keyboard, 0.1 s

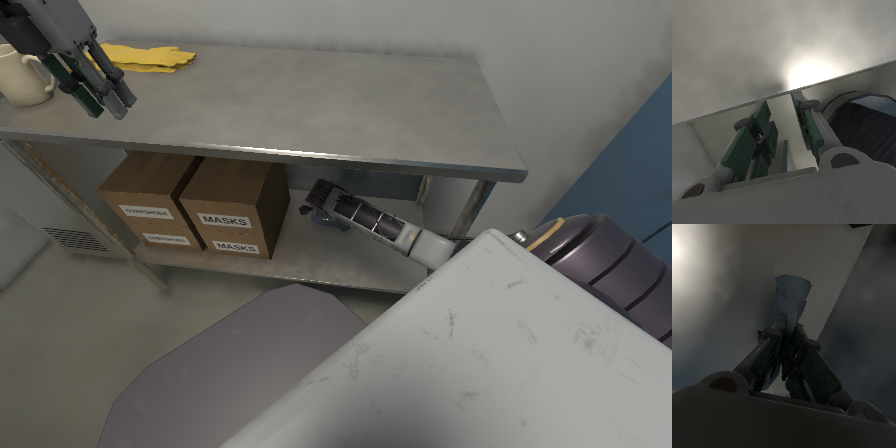R -17 734 649, 8 86 50, 10 -50 86, 7. L -363 222 439, 2 99 15, 99 0 -13, 31. Camera 1109, 0 77 63, 100 0 0

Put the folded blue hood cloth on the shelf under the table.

R> a1 f9 s13 k4 j1
